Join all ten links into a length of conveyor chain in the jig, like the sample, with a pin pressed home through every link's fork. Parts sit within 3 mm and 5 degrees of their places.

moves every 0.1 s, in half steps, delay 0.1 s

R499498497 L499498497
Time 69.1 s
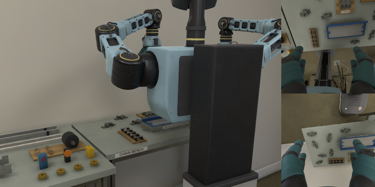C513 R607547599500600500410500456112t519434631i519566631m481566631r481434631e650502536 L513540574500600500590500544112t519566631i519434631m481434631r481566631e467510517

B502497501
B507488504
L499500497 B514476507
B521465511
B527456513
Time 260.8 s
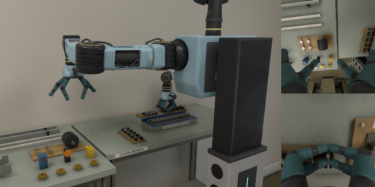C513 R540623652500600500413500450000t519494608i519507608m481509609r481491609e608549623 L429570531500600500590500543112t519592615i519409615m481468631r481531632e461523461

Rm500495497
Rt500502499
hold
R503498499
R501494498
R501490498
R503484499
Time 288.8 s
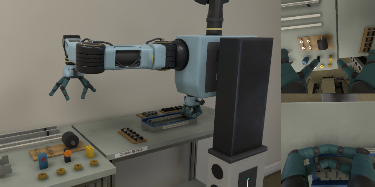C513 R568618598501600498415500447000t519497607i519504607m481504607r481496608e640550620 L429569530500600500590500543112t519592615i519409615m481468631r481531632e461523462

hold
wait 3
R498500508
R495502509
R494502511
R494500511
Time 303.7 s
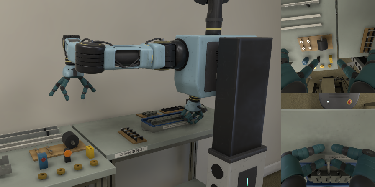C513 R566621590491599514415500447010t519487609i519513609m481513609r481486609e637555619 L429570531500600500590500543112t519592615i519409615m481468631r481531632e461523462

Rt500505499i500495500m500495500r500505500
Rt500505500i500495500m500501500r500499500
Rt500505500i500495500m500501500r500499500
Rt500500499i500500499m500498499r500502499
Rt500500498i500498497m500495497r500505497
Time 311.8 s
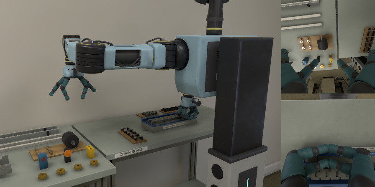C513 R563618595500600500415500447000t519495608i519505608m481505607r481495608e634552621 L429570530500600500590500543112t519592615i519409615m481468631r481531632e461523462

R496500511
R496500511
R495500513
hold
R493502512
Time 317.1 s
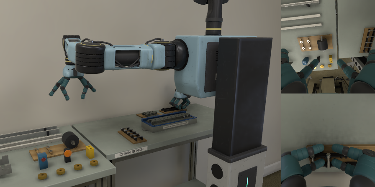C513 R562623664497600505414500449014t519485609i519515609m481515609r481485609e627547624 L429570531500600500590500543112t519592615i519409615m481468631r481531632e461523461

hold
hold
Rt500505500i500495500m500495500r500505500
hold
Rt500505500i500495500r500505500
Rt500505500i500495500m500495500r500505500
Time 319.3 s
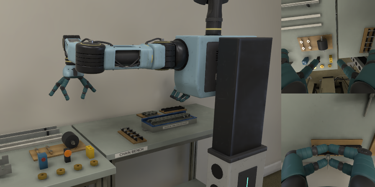C513 R562609661497600505414500450000t519493608i519507608m481509609r481491609e632542625 L429570531500600500590500543112t519592615i519409615m481468631r481531632e461523461

R503486394
R502496392496498500500
R501500389495498497500
R501502389
R500504391
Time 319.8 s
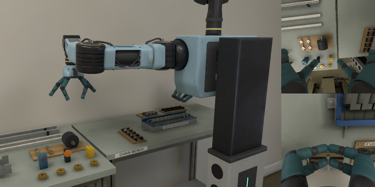C513 R562606639497600504414500448000t519493608i519507608m481509609r481491609e638542624 L429570531500600500590500543112t519592615i519409615m481468631r481531632e461523461

R500506391496498498500
R499506393e493508501
R499506393496498500500
R502508392
R502510392496498500500
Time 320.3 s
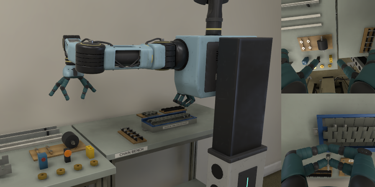C513 R561607616498600503415500447000t519493608i519507608m481509609r481491609e638544623 L429570531500600500590500543112t519592615i519409615m481468631r481531632e461523461

R501516394496498498500
R499522397
R498530403
R496540427
R495546454
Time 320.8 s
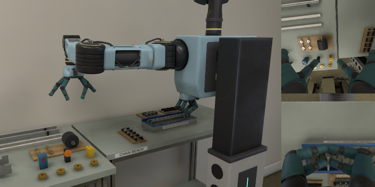C513 R561610594499600501415500447000t519493608i519507608m481509609r481491609e632550622 L429570531500600500590500543112t519592615i519409615m481468631r481531632e461523462

R496542482
R498530495
R502516501
hold
hold
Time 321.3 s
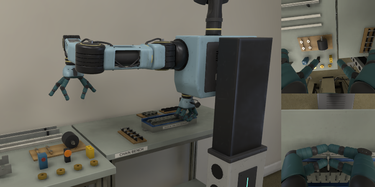C513 R560618588499600500415500447000t519493608i519507608m481509609r481491609e629555621 L429570531500600500590500543112t519592615i519409615m481468631r481531632e461523462

hold
hold
R500500500500502500500
R497500501
R496500503
R497500505
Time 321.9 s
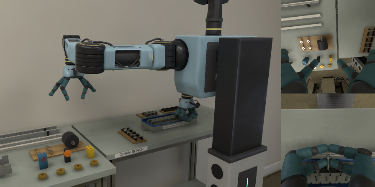C513 R559618588499600500415500447000t519493608i519507608m481509609r481491609e628555621 L429570531500600500590500543112t519592615i519409615m481468631r481531632e461523462

R498500508
R498500508
R498500508
R499498506
R499498506
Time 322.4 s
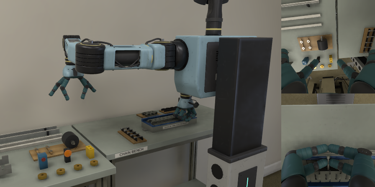C513 R558619590499600500415500447000t519493608i519507608m481509609r481491609e628555621 L429570531500600500590500543112t519592615i519409615m481468631r481531632e461523462

R499498506
R498500508
R498500508
R498500508
R496500507
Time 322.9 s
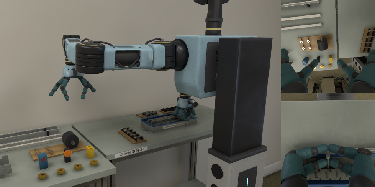C513 R557619591499600500415500447000t519493608i519507608m481509609r481491609e628555621 L429570531500600500590500543112t519592615i519409615m481468631r481531632e461523462

hold
hold
R502498501
hold
hold
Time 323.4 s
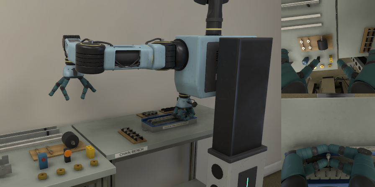C513 R557619592499600500415500447000t519493608i519507608m481509609r481491609e627554621 L429570530500600500590500543112t519592615i519409615m481468631r481531632e461523462

Rm500498499r500502499
Rt500497500i500503500m500502499r500498499
Rt500493501i500507501m500505500r500495500
Rt500492501i500508501m500506500r500494500
Rr500494501
hold
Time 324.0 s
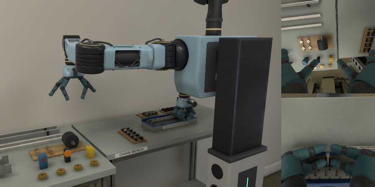C513 R557618592499600500415500447008t519487609i519512609m481512609r481488608e627554621 L429570531500600500590500543112t519592615i519409615m481468631r481531632e461523462

Rr500496501
Rr500496501
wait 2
R508500498
R513500493
R517500486
R519500478r500500501
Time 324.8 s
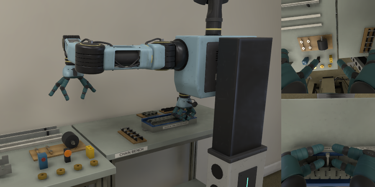C513 R557618592500600501415500447014t519485609i519515609m481515609r481484609e628554621 L429570531500600500590500543112t519592615i519408615m481468631r481531632e461523462

R520500472498500499500r500502500
R521500470
R516500475
R512500482
R508500489
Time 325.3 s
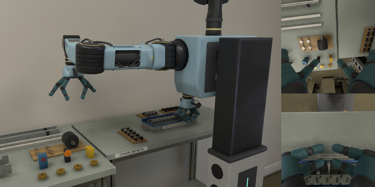C513 R561618587500600500415500447014t519485609i519515609m481515609r481484609e629555620 L429570530500600500590500543112t519592615i519408615m481468631r481531632e461523462

hold
hold
hold
Rt500505500i500495500m500495500r500505500
R502498501
R499498502t500505500i500495500r500505500
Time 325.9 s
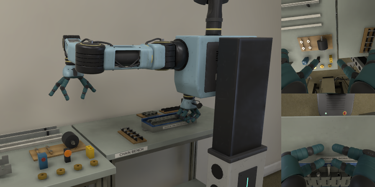C513 R562619585500600500415500447013t519485609i519515609m481514609r481485609e630556620 L429570531500600500590500543112t519592615i519408615m481468631r481531632e461523462

R498498504t500505500i500495500m500495500r500505500
R497498505t500505500i500495500m500495500r500505500
R498498508t500505500i500495500m500495500r500505500
R497500510t500501500i500499500m500499500r500501500
R496500511t500503498i500495497m500496497r500505497
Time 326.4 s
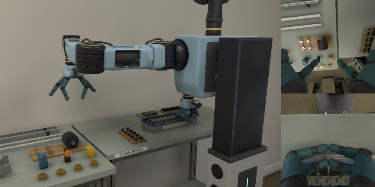C513 R561618586500600500415500447000t519493609i519507609m481507609r481493609e629555620 L429570531500600500590500543112t519592615i519408615m481468631r481531632e461523462

R496500511t500507495i500490492m500490493r500510492
R493500512t500510492i500485487m500486488r500515487
R492500514t500509492m500486488
R492500514i500486488r500514488
R494498515e497490505
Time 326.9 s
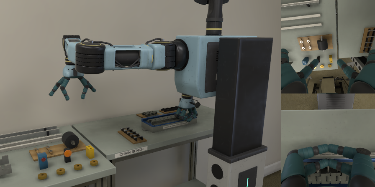C513 R560618588500600500415500447000t519495608i519505608m481505608r481495608e629555620 L429570530500600500590500543112t519592615i519408615m481468631r481531632e461523462

R493498517
R492500519
R492502519
R492502519
R493500517
